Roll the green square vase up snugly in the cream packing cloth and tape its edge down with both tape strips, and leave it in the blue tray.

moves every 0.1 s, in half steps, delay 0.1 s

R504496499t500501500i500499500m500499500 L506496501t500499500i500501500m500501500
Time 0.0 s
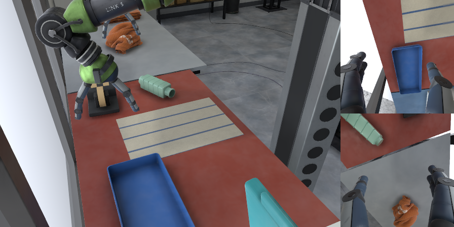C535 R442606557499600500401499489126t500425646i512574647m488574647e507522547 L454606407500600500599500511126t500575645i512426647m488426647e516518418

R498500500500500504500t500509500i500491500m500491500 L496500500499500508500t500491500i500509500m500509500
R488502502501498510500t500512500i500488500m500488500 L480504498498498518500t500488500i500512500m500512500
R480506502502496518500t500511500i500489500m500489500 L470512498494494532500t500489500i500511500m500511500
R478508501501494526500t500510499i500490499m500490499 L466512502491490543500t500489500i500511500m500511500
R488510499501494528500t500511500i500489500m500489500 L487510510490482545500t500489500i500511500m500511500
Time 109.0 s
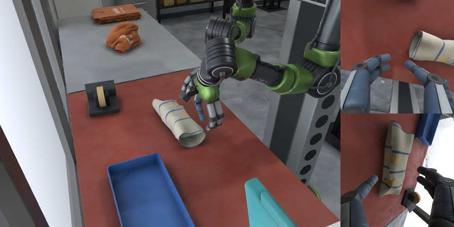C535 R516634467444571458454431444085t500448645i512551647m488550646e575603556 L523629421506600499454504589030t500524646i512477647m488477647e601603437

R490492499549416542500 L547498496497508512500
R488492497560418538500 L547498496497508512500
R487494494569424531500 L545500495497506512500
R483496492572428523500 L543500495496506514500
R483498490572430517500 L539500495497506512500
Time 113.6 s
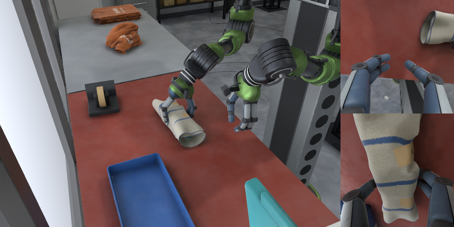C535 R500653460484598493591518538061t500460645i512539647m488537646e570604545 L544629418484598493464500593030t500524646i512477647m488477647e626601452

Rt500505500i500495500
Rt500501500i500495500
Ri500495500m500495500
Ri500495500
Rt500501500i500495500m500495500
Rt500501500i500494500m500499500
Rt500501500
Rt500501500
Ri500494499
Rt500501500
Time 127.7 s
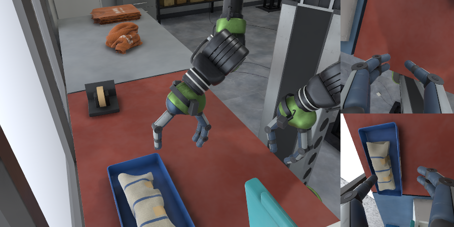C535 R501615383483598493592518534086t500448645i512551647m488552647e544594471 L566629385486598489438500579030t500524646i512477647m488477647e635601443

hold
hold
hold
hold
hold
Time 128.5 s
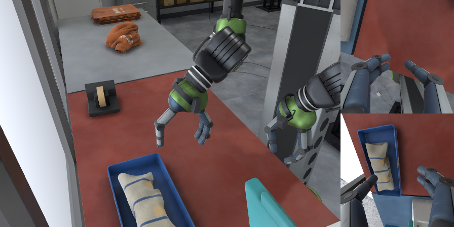C535 R502614384484598494592517534086t500448645i512551647m488552647e545594472 L566629385486598489438500579030t500524646i512477647m488477647e635601443

done
